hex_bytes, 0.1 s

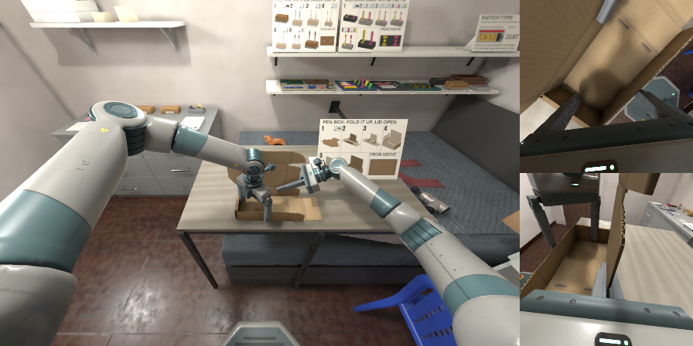R 89 587 527, -88 48 1, 2 0 100, 3. L -24 609 427, 0 100 1, 74 1 -68, 127. Base. Head 0 43. Camera 644, 0 68 73, 100 0 0

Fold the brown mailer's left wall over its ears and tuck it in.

800800800800800800FF2800800800800800800000800800800800800
